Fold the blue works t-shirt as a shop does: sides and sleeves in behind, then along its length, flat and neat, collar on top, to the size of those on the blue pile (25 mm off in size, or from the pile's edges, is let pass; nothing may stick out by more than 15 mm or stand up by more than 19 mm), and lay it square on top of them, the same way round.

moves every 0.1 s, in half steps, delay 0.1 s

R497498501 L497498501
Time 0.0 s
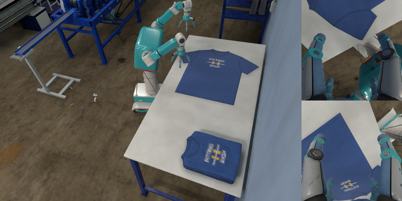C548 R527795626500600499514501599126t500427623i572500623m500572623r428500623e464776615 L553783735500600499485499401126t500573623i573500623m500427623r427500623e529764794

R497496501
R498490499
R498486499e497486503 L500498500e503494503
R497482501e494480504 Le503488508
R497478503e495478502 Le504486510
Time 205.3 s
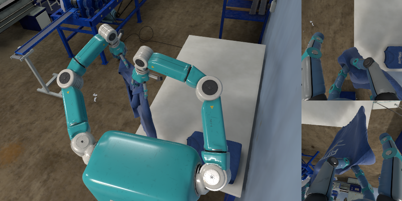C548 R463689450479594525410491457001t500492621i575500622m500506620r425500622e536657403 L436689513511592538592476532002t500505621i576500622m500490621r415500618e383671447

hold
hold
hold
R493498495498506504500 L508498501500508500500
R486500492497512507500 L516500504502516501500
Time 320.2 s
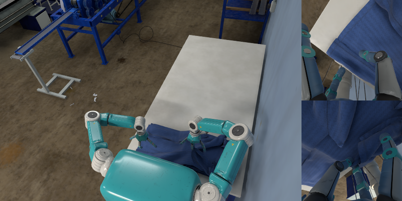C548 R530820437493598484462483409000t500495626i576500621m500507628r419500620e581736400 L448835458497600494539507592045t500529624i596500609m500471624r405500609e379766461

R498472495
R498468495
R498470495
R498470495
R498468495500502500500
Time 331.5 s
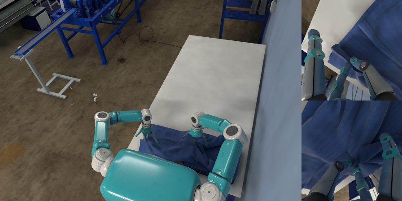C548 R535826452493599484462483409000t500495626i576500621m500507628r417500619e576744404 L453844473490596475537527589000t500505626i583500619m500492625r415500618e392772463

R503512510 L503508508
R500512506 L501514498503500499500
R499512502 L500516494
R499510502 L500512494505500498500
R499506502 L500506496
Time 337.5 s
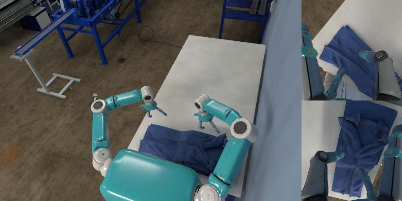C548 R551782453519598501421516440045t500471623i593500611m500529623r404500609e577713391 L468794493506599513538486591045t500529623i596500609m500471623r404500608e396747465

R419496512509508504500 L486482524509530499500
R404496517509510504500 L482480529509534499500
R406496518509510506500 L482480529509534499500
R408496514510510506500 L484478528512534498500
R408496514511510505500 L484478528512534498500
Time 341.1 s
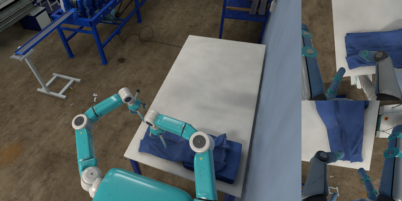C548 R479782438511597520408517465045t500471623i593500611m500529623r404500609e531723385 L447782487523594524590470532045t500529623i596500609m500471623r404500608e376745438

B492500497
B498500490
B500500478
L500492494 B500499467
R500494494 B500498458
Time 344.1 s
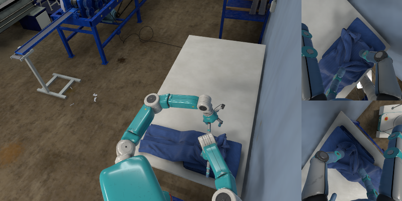C548 R549782394522597506411517542045t500471623i593500611m500529623r404500609e545722319 L562782451533594500586470458045t500529623i596500609m500471623r404500608e475745468

B504500501
B515500505
B527500501
B529501508
B520503522
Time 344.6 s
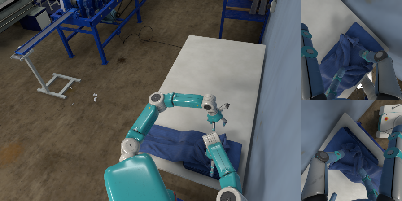C548 R558782395522597506411517543045t500471623i593500611m500529623r404500609e551722320 L571782452533594500585470457045t500529623i596500609m500471623r404500608e483745470

hold
hold
hold
hold
hold
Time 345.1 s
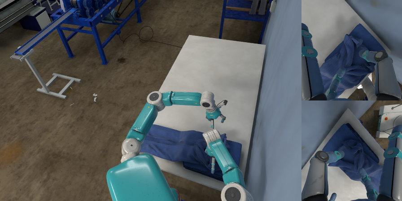C548 R556780399522597507410518539045t500471623i593500611m500529623r404500609e556722325 L568780457534594502586469460045t500529623i596500609m500471623r404500608e481744472

hold
hold
hold
hold
hold
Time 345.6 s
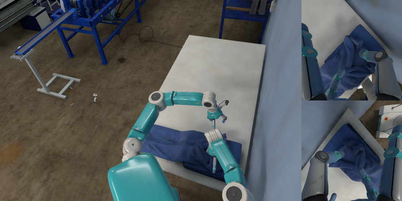C548 R558781400522597507410517539045t500471623i593500611m500529623r404500609e556722325 L569781458534594501587470460045t500529623i596500609m500471623r404500608e482745472

R498496499 L506526490501508503500t500499499 B500500500
L511552479504514506500t500495499m500506499r501500501
R496496498 L515568478503516508500t500496500m500503500r499500500
L517570479503518510500t500498499m500503499r500500501
L517568479503518508500t500494498i498500501m500509497r503500503
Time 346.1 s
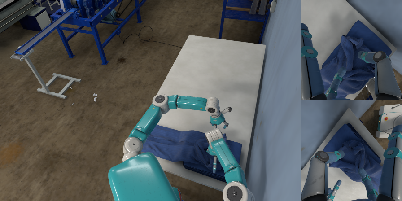C548 R558782400521597506410517539045t500471623i593500611m500529623r404500609e556722325 L573794454529596499583475451038t500525623i596500609m500474623r403500608e487749470

L515566478503518508500t500499500i500500499m500502500r501500501
L516566476503518508500t500495499i499500501m500506498r501500501
L518568477503516508500t500503501i503500497m500496502r498500498
L517566479503516508500t500503501i503500497
L515560480504516506500i503500497m500496502
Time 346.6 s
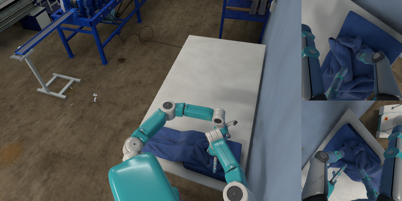C548 R558782400521597506410517539045t500471623i593500611m500529623r404500609e556722325 L578814448520598498576483437032t500523622i593500611m500478622r405500610e495758464

L508536486501510503500r498500498
hold
hold
L498496499
L498498499500498500500r498500498
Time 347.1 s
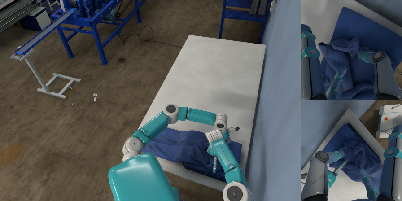C548 R558781400521597506410517539045t500471623i593500611m500529623r404500609e556722325 L579821446518598498572485432037t500525623i593500611m500475623r406500610e499762461

L499504497499488502500t500497499i503500498m500506498r499500499
L498510495497476501500t500499500i503500497m500501500r498500498
L498512495495468502500t500497499i502500498m500505498r498500498
L499514497495468502500t500501501i502500498m500498501
L499514497497468503500t500500501r497500497
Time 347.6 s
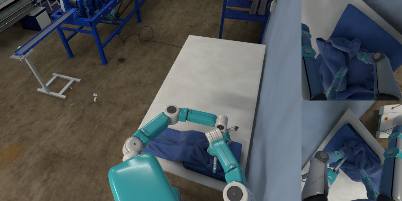C548 R558781400521597506410517539045t500471623i593500611m500529623r404500609e556722325 L579823445517599498584485447031t500523622i595500609m500479622r406500611e500764460

L498512495497468503500
L498512495496470500500r498500498
L498514495496470500500
L498512495495468502500
L500512496497470503500r498500498
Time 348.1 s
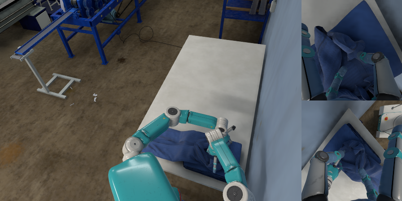C548 R558781400521597506410517539045t500471623i593500611m500529623r404500609e556722325 L579828444515599499596485475034t500524623i596500609m500476623r407500611e500766459

L499512497497482501500
L498512499r498500498
L498512499r498500498
L499514497r496500496
L499512497
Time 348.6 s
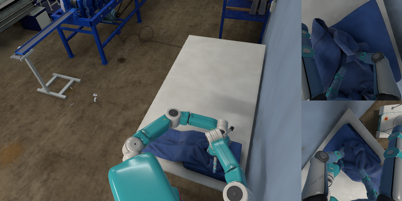C548 R558781400521597506410517539045t500471623i593500611m500529623r404500609e556722325 L579832444515599499598486486034t500524623i596500609m500476623r409500613e501768458

L498512499
L497512501
L498512499
L498506499
hold
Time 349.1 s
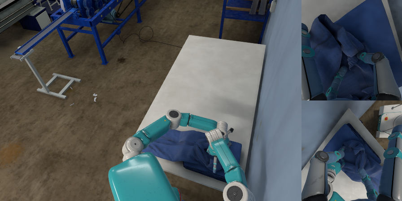C548 R558782400521597506410517539045t500471623i593500611m500529623r404500609e556722325 L579836444515599499598486486034t500524623i596500609m500476623r408500612e501771457

hold
hold
hold
Lt500494500m500505500
hold
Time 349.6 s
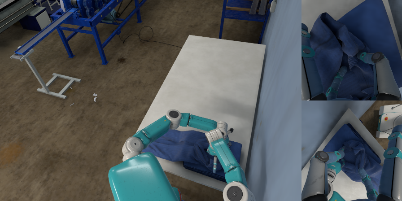C548 R558781400521597506410517539045t500471623i593500611m500529623r404500609e556722325 L579836444515599499598485486034t500523623i596500609m500476623r408500612e501771457

Lt500494500m500505500
Lt500494500m500505500
Lt500494500m500505500
Lt500494500m500505500
Lt500494500m500505500
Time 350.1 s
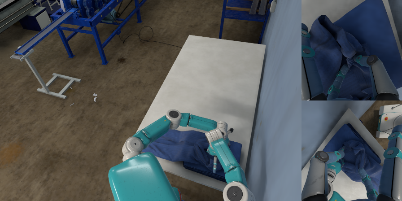C548 R558781400521597506410517539045t500471623i593500611m500529623r404500609e556722325 L579836444515599499598485486016t500513624i596500609m500484623r408500612e501771457

Lt500494500m500506500
Lt500494500m500506500
Lt500494499m500506499
Lt500494499m500506499
Lt500494499m500506499
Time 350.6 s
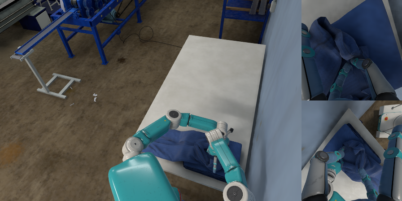C548 R558781400521597506410517539045t500471623i593500611m500529623r404500609e556722325 L579836444515599499598485486002t500505624i596500609m500490624r408500612e501771457

Lt500494499m500507499
Lt500497498m500507499
Lt500492496i499500501m500511495r497500497
Lt500488494i495500504m500516491r499500499
Lt500485492m500518489r502500502
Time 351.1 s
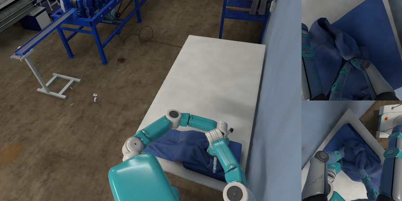C548 R558781400521597506410517539045t500471623i593500611m500529623r404500609e556722325 L579836444515599499598485486001t500505625i596500609m500491625r408500612e501771457

Li495500504r504500503
Li495500504r504500503
Li495500504r504500503
Li494500504r504500503
Li494500504r503500502
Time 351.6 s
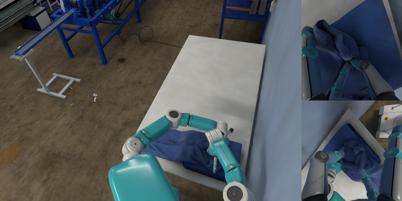C548 R558781400521597506410517539045t500471623i593500611m500529623r404500609e556722325 L579836444515599499598485486000t500504625i588500615m500491625r413500616e501771457

Li494500504
Li494500503
Li495500503
Li496500502
Li496500502
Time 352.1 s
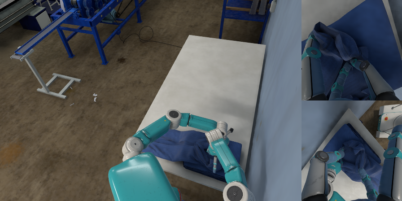C548 R558781400521597506410517539045t500471623i593500611m500529623r404500609e556722325 L579836444515599499598485486000t500504625i580500620m500491625r417500619e501771457

Li497500501
hold
Li498500501
hold
hold
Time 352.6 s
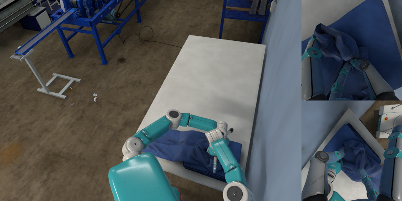C548 R558781400521597506410517539045t500471623i593500611m500529623r404500609e556722325 L579836444515599499598485486000t500504625i576500622m500491625r418500619e501771457

L506488500501502498500t500485491m500520488
L513478499502504496500t500484490m500522486
L514474497500506494500
L513474499500506494500
L515474500500506496500
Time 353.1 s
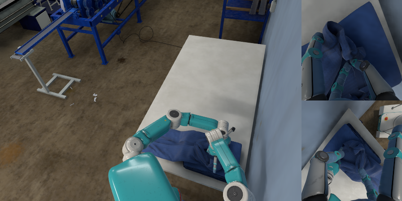C548 R558782400521597506410517539045t500471623i593500611m500529623r404500609e556722325 L582833444518598499597483483000t500504625i575500622m500491625r418500619e502769456

L516476498500506496500t500484490
L513476499500504494500
L513476501502504494500
L506484500
hold
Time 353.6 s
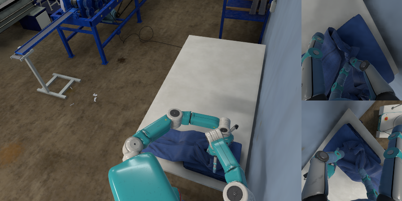C548 R558781400521597506410517539045t500471623i593500611m500529623r404500609e556722325 L586827444522598499595478478000t500504625i575500622m500491625r418500619e503767456

hold
L498496499
L500496500
L509498499499504497500
L518500499499506493500
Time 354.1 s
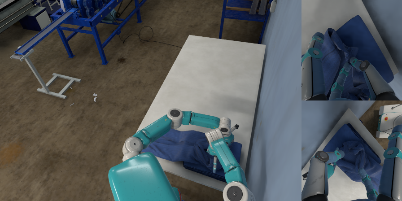C548 R558781400521597506410517539045t500471623i593500611m500529623r404500609e556722325 L587827444522598499595478478000t500504625i575500622m500491625r417500619e504767455

L520500498499506491500
L522500498500506494500
L522500498500506494500
L523498496499506491500
L522498498499506491500
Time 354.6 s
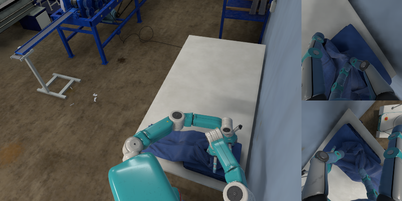C548 R558781400521597506410517539045t500471623i593500611m500529623r404500609e556722325 L593828444528596497592472472000t500504625i575500622m500491625r417500619e506768452

L522500500500506494500
L519504497500506494500
L514510497500504496500
L513514499500504496500
L513514499500504496500e510518487
